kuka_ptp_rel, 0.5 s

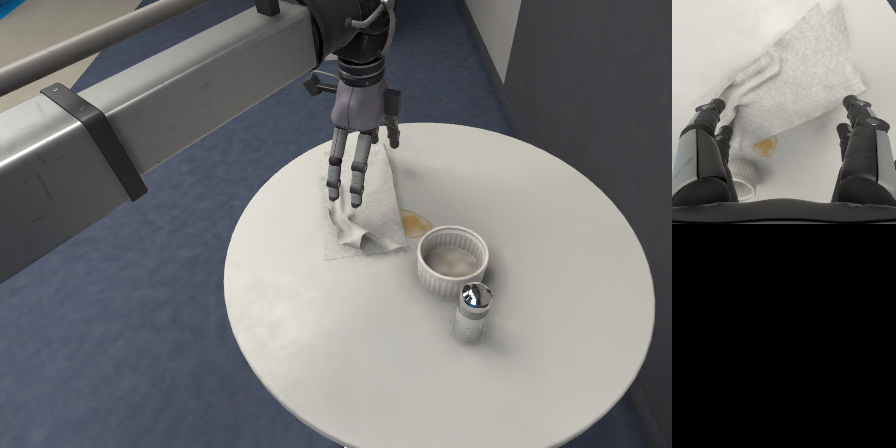R joints -49 202 198 0 -91 -15, 622 661 55, -1 -2 -100, 43 90 -3, 126, tips 18 -74 146, 18 74 147, -18 74 147, -18 -74 147. Torso joints 721. Camera 629 147 492, -9 67 -74, 99 2 -10

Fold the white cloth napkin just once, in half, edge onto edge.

PTP_REL {A1 2.19, A2 -26.0, A3 -25.9, A4 0.15, A5 0.98, A6 23.60}
GRIP(96.2)
SET_thumb({thumb_x 0.0, thumb_y 16.2, thumb_z 0.2})
SET_index({index_x 0.0, index_y -21.6, index_z 0.3})
SET_middle({middle_x 0.0, middle_y -21.1, middle_z 0.4})
SET_ring({ring_x 0.0, ring_y 19.9, ring_z 0.4})
